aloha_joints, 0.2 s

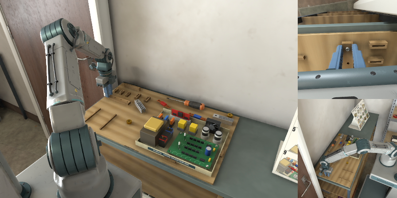R joints -53 56 -27 80 29 51 101, 547 364 35, 0 0 -100, 99 12 0, 19. Torso joints 555. Base. Camera -158 -390 702, 67 47 -57, 56 -83 -2
[-0.929, 0.971, -0.475, 1.400, 0.508, 0.892, 1.765, 0.17, 0.555, 0.000, 0.000, 0.000]

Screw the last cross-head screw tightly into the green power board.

[-0.929, 0.972, -0.475, 1.399, 0.508, 0.892, 1.765, 0.00, 0.555, 0.000, 0.000, 0.000]
